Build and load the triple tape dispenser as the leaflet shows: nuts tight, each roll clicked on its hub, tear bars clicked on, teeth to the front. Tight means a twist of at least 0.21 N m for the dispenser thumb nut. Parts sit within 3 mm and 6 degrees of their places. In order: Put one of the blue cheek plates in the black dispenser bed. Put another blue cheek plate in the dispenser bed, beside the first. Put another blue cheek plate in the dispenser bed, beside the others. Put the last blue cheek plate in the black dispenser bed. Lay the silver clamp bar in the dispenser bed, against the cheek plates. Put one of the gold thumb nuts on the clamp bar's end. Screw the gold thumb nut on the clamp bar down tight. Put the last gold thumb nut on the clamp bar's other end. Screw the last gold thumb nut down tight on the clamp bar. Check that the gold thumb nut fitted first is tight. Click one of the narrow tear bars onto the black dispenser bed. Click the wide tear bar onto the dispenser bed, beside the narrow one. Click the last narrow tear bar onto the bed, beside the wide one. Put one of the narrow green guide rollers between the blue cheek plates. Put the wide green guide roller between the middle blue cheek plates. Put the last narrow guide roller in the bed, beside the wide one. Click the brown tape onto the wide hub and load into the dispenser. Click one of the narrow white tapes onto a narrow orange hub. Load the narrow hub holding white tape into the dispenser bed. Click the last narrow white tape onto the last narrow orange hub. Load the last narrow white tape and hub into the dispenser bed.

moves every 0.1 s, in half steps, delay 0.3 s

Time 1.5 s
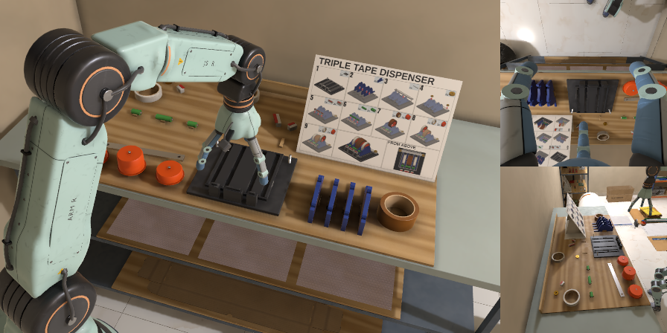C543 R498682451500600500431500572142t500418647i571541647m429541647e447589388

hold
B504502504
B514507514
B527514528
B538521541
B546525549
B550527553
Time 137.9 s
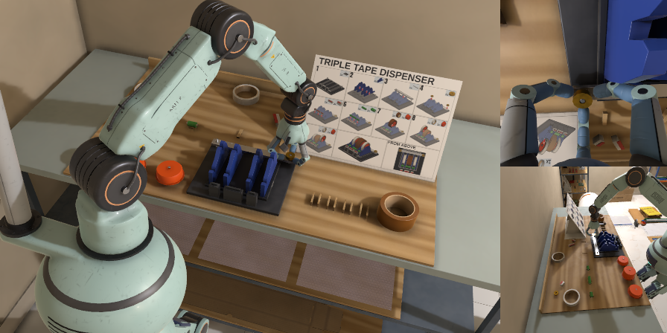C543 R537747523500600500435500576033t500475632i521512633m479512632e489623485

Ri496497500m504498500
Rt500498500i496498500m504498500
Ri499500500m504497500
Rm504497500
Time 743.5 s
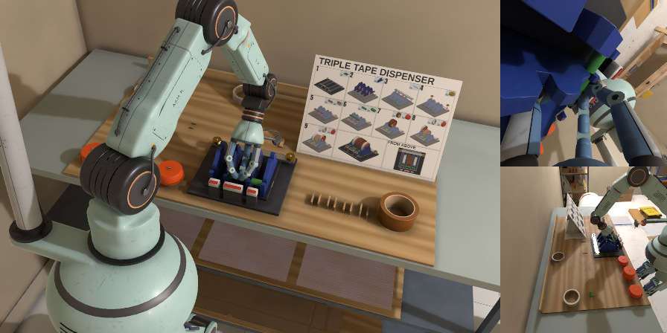C543 R501737494480576439484436425017t500471647i508505647m491505646e481619491

Rt500509500i504502500
Ri501500500
hold
hold
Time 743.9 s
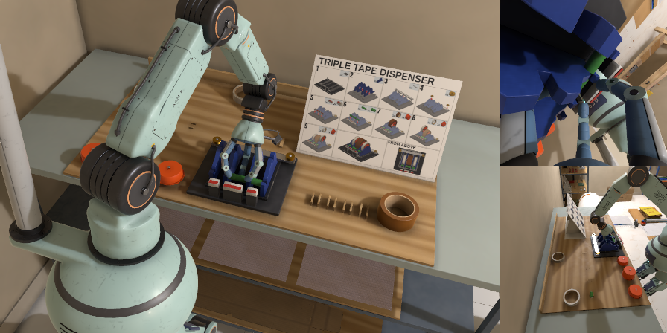C543 R501737494480576439484436425052t500461646i527516646m474515646e481619491

R499496502t500501500
R501492504
R502490505
R502490505
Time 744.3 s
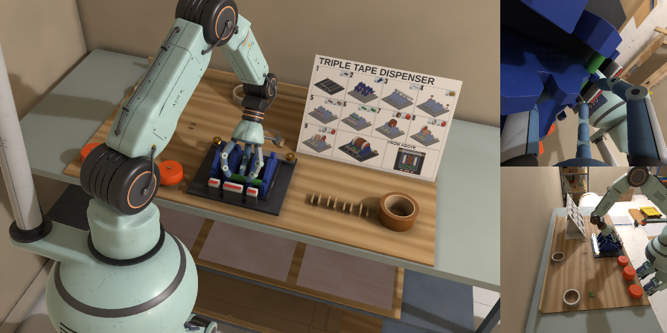C543 R501736494480576439484436425049t500467646i528516646m472516646e481619491

R501490504
R501488504
R501488503
R501490503
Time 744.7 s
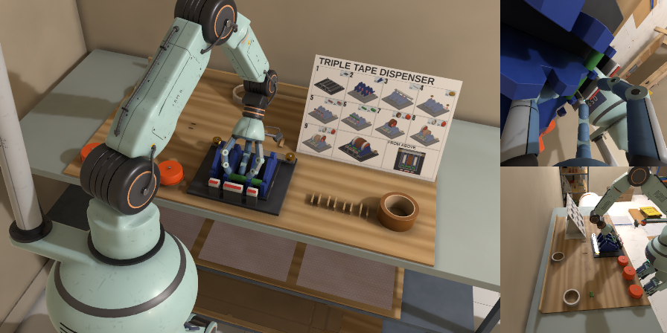C543 R501734495480576439484436425048t500468646i528516646m472516646e481619491

R501490503
R501490504
R501490504
R501490504
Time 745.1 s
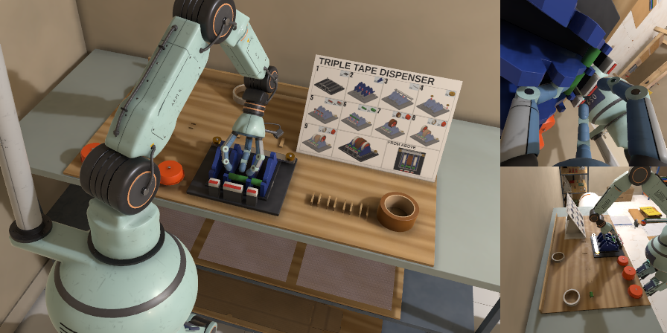C543 R501732496480576439484436425048t500468646i528516646m472516646e480617490

R501488504
R501488503
R501488503
R502490505
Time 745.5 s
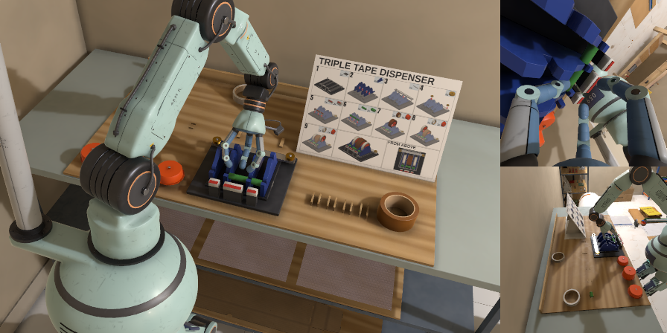C543 R501730497480576439484436425048t500468646i528516646m472516646e479616490

R501490504
R501490503
R501490503
R501492503
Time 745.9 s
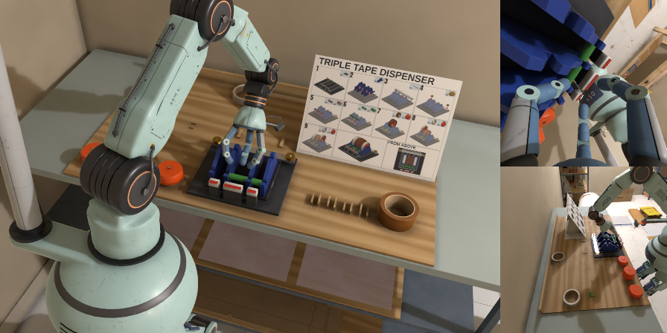C543 R502727498480577439484436425048t500468646i528516646m472516646e479615489

R499494502
hold
hold
R496490511501494504500
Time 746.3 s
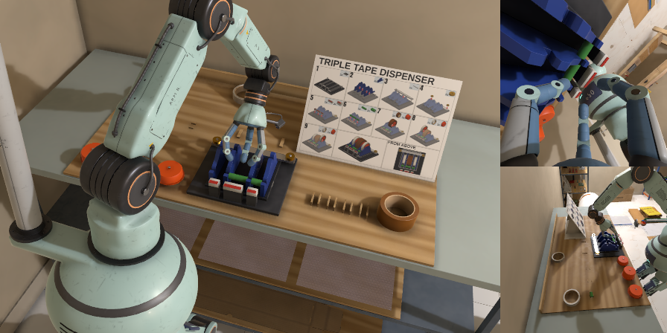C543 R502725498480576439484436425048t500468646i528516646m472516646e478615488

R490478522503488510500
R484470528506482515500
R479470531507476517500
R474476533508472513500
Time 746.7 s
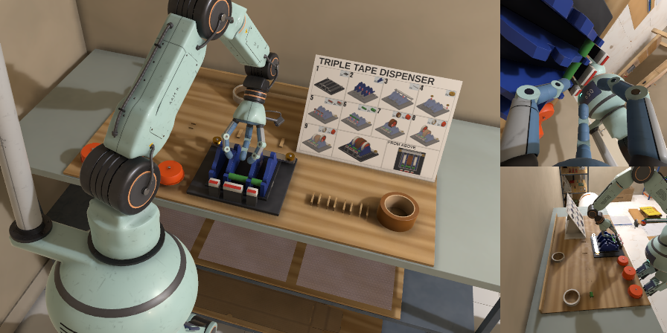C543 R501723500480576438488436424048t500468646i528516646m472516646e478614489

R469484536510470508500
R464492536511468506500
R460498537513468505500
R461502533513470505500
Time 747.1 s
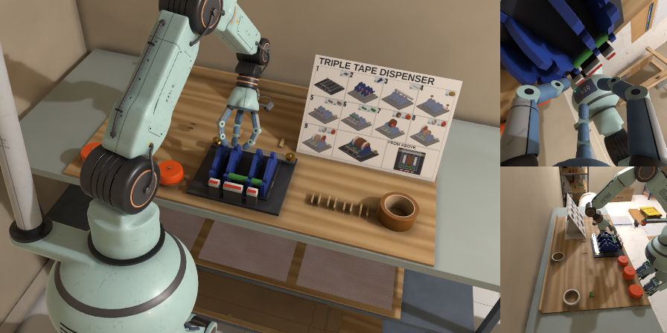C543 R496718507484578439509440420048t500468646i528516646m472516646e473612489

R464502530513470505500
R466502531513470505500
R466502531513468505500
R464502530513468505500
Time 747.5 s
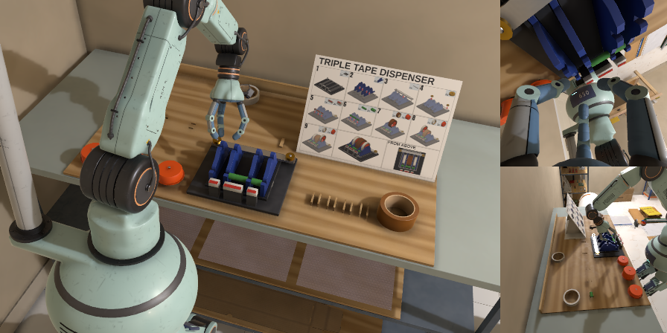C543 R488717515495583444530448420048t500468646i528516646m472516646e466609489

R463500527513470505500
R465500528513470505500
R464502530513468505500
R464504530511470504500
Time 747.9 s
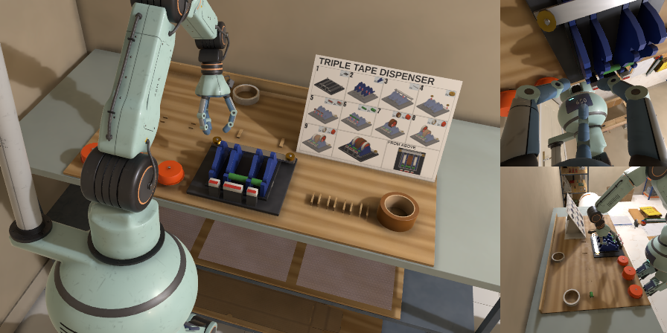C543 R481718522505588453551457425048t500468646i528516646m472516646e459606489

R464504530511470504500
R467502529513470505500
R467502529513470505500
R467502529513468505500
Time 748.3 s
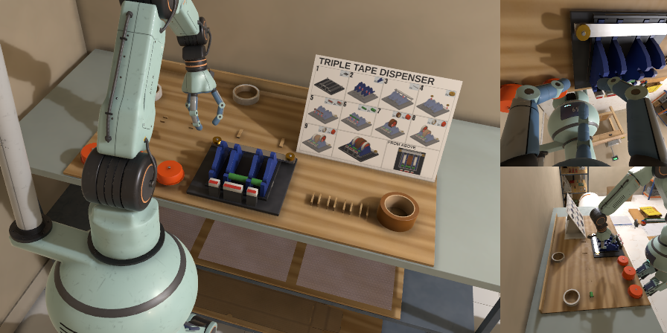C543 R473719529512592463568465436048t500468646i528516646m472516646e454604487

R467502529513468505500
R467502529513470505500
R465502528513470505500
R467502529513468505500
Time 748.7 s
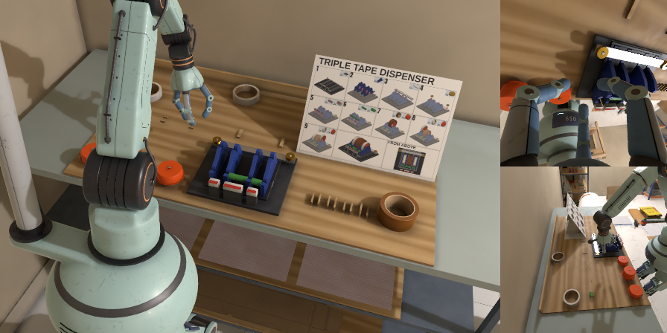C543 R466719536517596476583473451048t500468646i528516646m472516646e449602486

R466504531513468505500
R467506529511468506500
R466508531507468504500
R466510533502468505500
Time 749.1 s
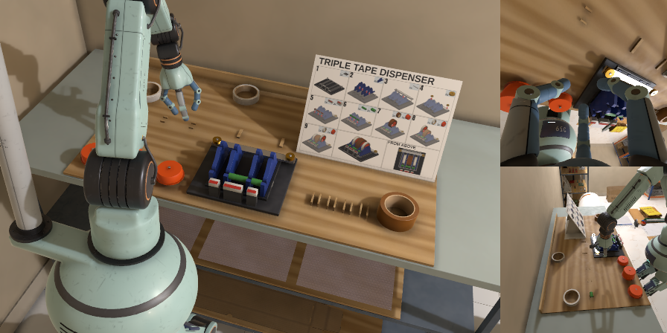C543 R459720543518598489593479470048t500468646i528516646m472516646e446601484

R466512533501468504500
R468512531499468504500
R469512529498466506500
R469512528498466506500
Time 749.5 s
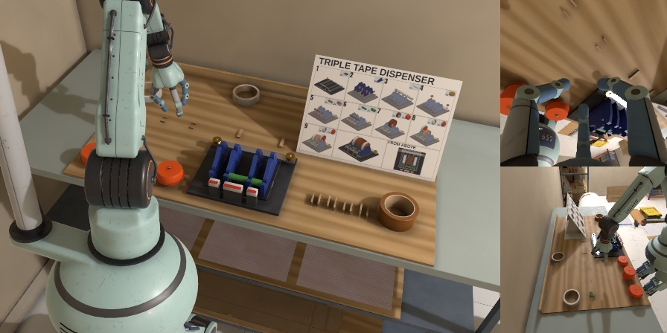C543 R451722550516599497598484494048t500468646i528516646m472516646e443602486

R469514528499466504500
R468514531499468504500
R466516531498468506500
R468516531498466506500
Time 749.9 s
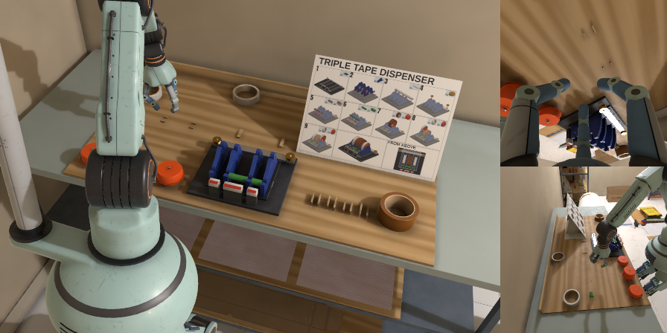C543 R444725557513599500597487519048t500468646i528516646m472516646e441605490

R468516531499466504500
R468514531499466504500
R467514529498466506500
R467514529498466506500
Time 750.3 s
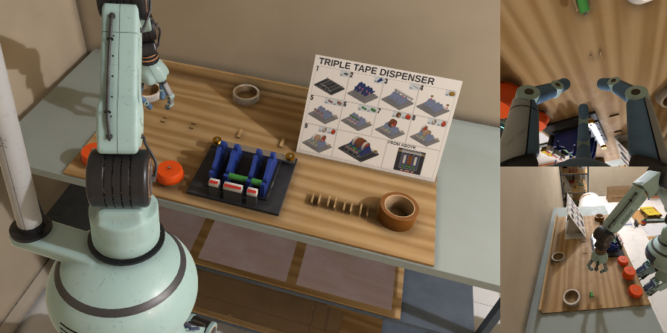C543 R436728564510599501590490543048t500468646i528516646m472516646e438610495

R466514531499466504500
R466514531499466504500
R466512531499468504500
R465514534498468506500
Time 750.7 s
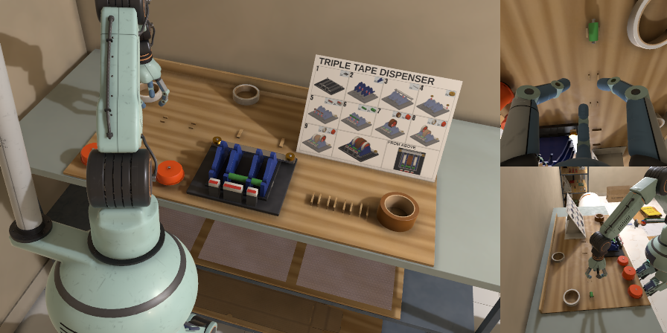C543 R429731571507600501576494565048t500468646i528516646m472516646e436615500

R462518536498466506500
R463524534499466504500
R469528529499468504500
R477534524499470504500
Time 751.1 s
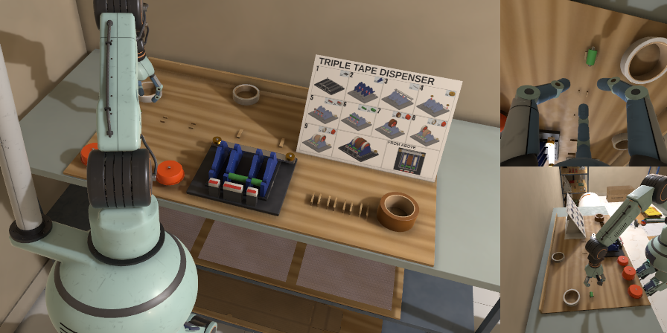C543 R421734578503600500557498582048t500468646i528516646m472516646e433622505

R484540516499472502500
R489538509502480501500
R492530506502488501500
R497518503
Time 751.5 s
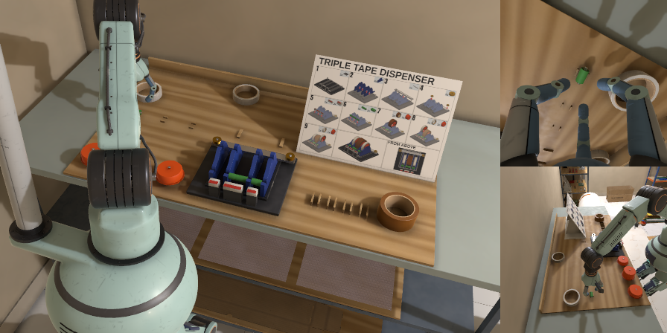C543 R414741584501600499536500593048t500468646i528516646m472516646e429632510

hold
hold
hold
R500502500
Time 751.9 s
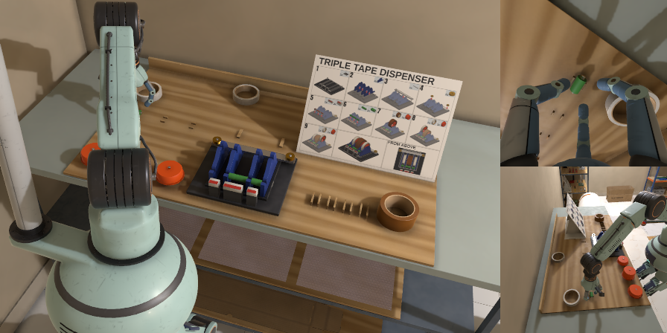C543 R413747585501600500528500596048t500468646i528516646m472516646e428637513

R500506500
R500508500
R500508500
R500508500
R500508500
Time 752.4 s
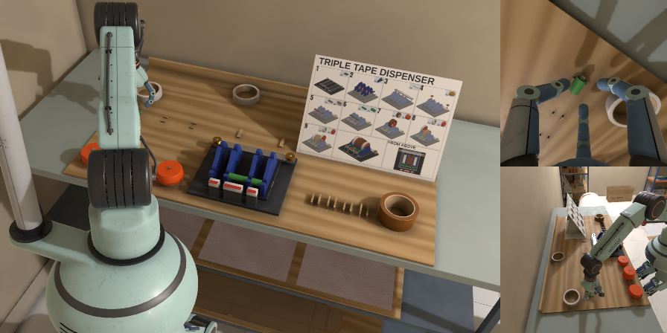C543 R413747585501600500528500596048t500468646i528516646m472516646e428637513

R500506500
R498506499
R498506499
hold
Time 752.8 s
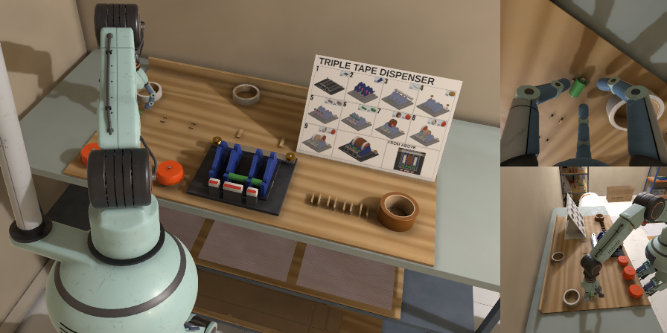C543 R413749585501600500528500596048t500468646i528516646m472516646e428638513

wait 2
Rt500504500i496498500m504498500
hold
Rt500504500i496498500
Rt500504500i496498500m503498500
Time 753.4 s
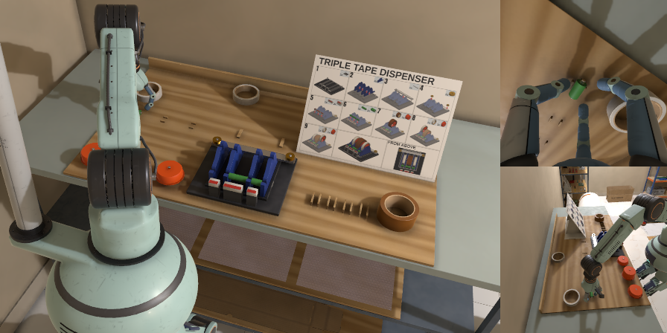C543 R413750585501600500528500596048t500468646i528516646m472516646e428639513

Rt500504500i496498500m503498500
Rt500504500i496498500m503498500
Rt500505500i496498500m503498500
Rt500502500i496498500m503498500
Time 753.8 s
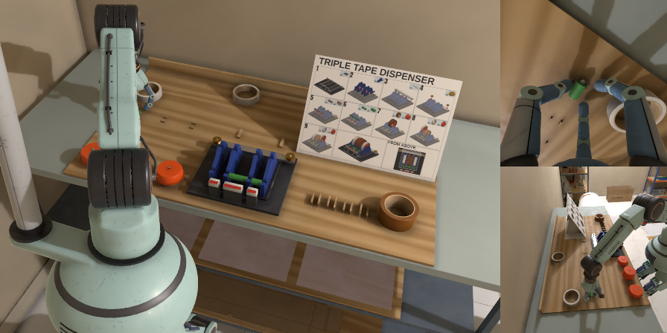C543 R413750585501600500528500596039t500473646i524514646m476514646e428639513

Rt500499500i496497500m503498500
Ri496497500m503498500
Ri496497500m504498500
Ri496498500
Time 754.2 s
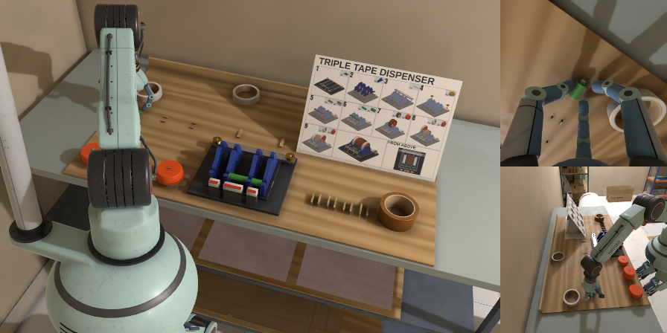C543 R413750584501600500528500596031t500476647i519511646m479512646e428639513

Ri496498500m499501500
Ri496498500
Ri496497500
Ri496497500
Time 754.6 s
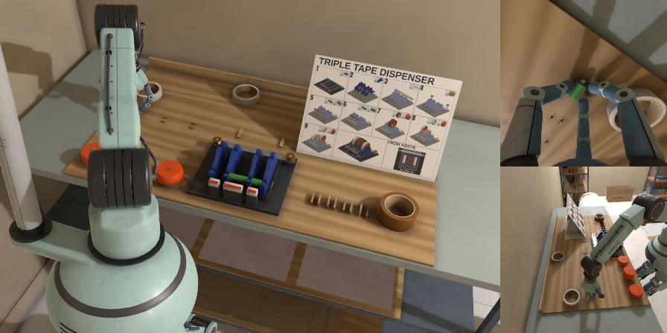C543 R413750585501600500528500596025t500475647i515508647m483509646e428639513

Ri496497500
Ri495498500
Ri495497500
Ri496498499
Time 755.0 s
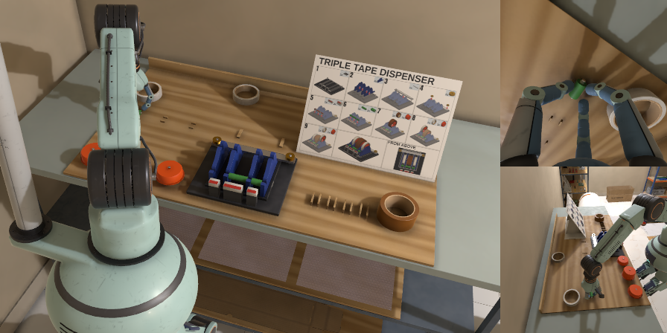C543 R413750585501600500528500596024t500475647i510506647m481511646e428639513

Rt500504499i495497497m504498499
Rt500508498i491495494m508495497
Rt500509497i491494493m509495496
Rt500508497i490493493m508496496
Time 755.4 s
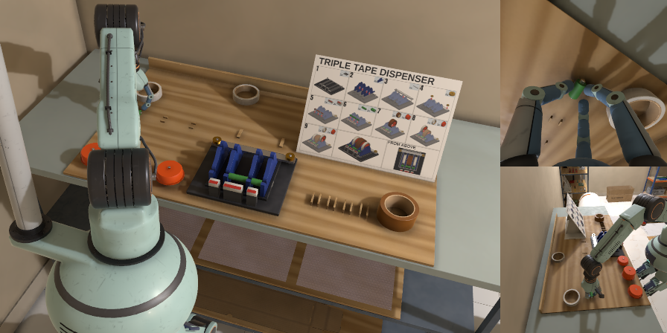C543 R413750585501600500528500596022t500474647i507505648m481511646e428639513

Rm505497498
Ri491492494
Rm501499500
Rt500503499i495496497
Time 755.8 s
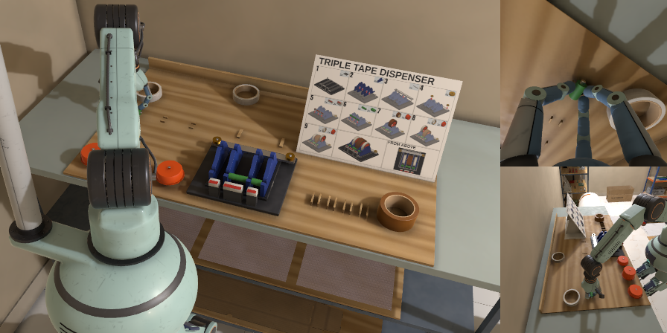C543 R412750585500600500528500596012t500477646i506505646m490506642e428639513

Rt500499500i499500500m499500500
Rt500498500i502501500m497502500
Rt500496500i504502500m496503500
Rt500491500i514508500m490506502
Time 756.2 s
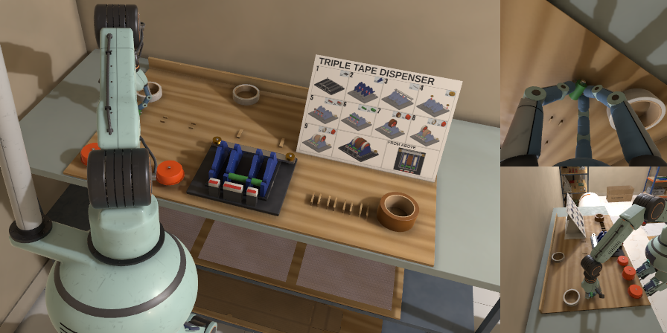C543 R413750585500600500528500596012t500477646i506505647m491505642e428639513

Rt500489500i520511499m489506503
Rt500492500i516508500m489506503
Rt500501500i509504500
R502498501t500506501m495503502
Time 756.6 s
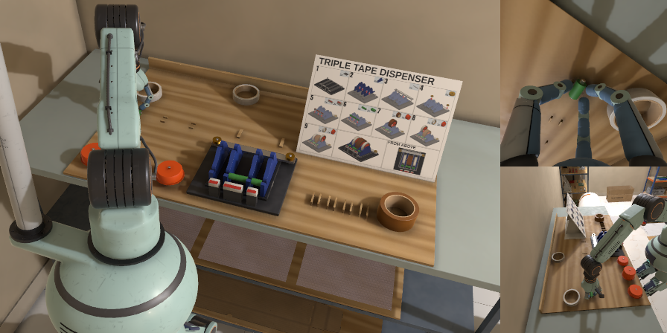C543 R413750585501600500528500596026t500470646i513509646m485509643e428639513

R504498501t500506500
R504498501t500503500
hold
hold
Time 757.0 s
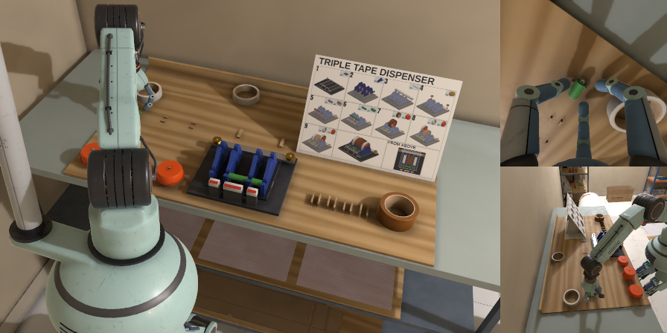C543 R413750585501600500528500596042t500469647i525515646m476514646e428639513

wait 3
Rt500501500i499499500m502499500
Rt500505499i494496498m506496498
Rt500501500i499499500m502499500
Rt500504499i495497499m505497498
Rt500501500i500500501m500500501
Rt500504499i496497499m505497499
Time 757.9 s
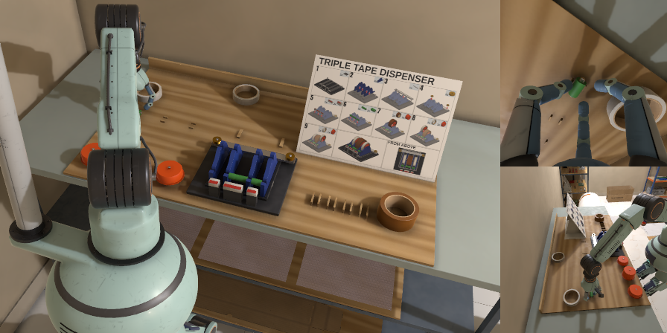C543 R413750585501600500528500596036t500473646i522513646m478512646e428638513

Rt500505498i495497498m506497498
Rt500506498i493496497m507496497
Rt500507498i494496497m506496497
Ri496498499
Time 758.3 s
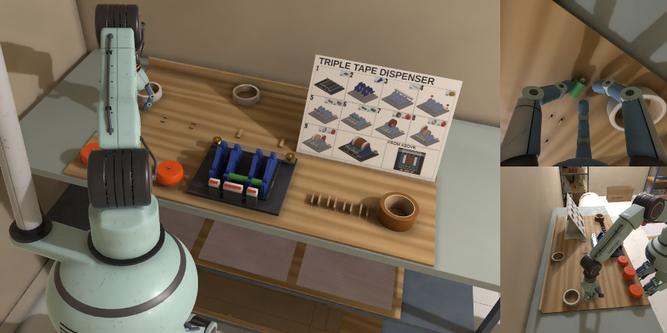C543 R413750585501600500528500596031t500475646i520511646m481511646e428638513

Rm502499500
Rt500503499i501501501m499501501
hold
hold
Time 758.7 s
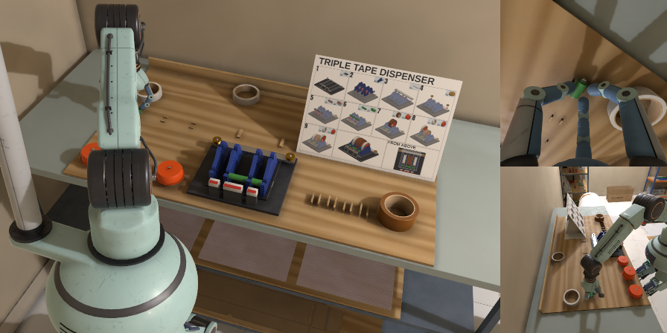C543 R413749584501600500528500596019t500477645i513508643m488507643e428638513

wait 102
R501502504
hold
Rt500504499
hold
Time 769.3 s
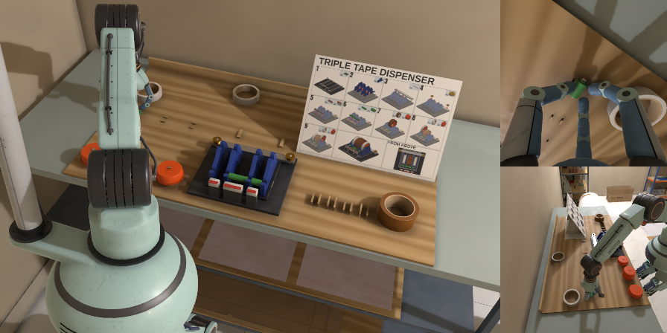C543 R413749585501600500528500596021t500477645i514508644m487508644e428638513

hold
hold
hold
hold
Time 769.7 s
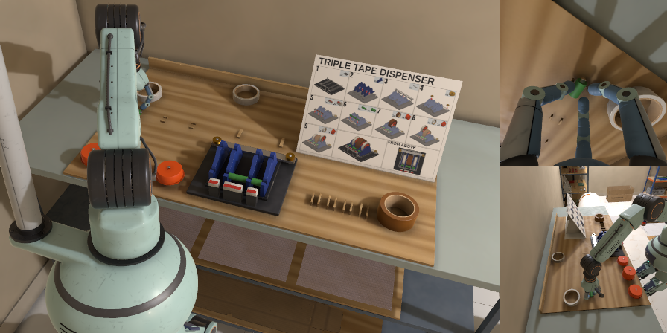C543 R413750585501600500528500596022t500476646i515508644m487508644e428639513

hold
hold
hold
hold
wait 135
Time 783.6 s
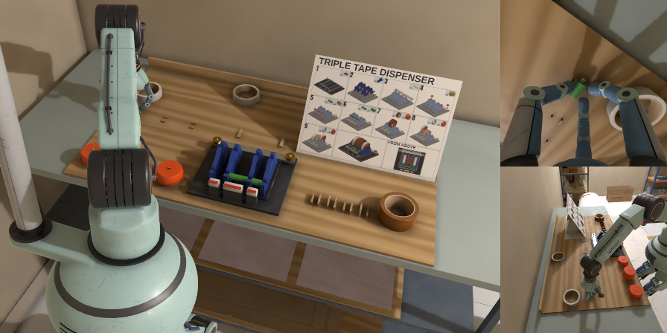C543 R413750585501600500528500596022t500476646i515508644m487508644e428639513

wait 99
R500500500
hold
Rt500505499
Ri499500500m501500500
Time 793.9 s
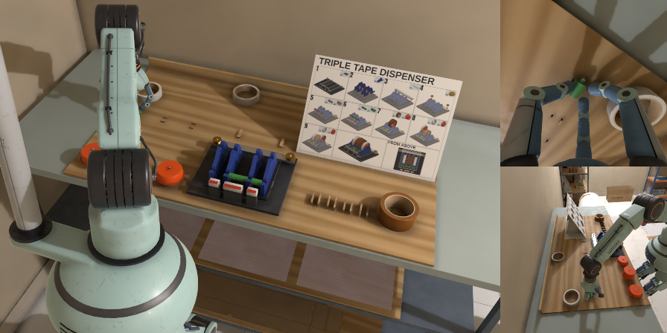C543 R413750585501600500528500596022t500476646i515508644m487508644e428639513

hold
Rt500503499i500500501m500500501
Rt500499500i504502502m495503502
Rt500495501i509505503m490505503
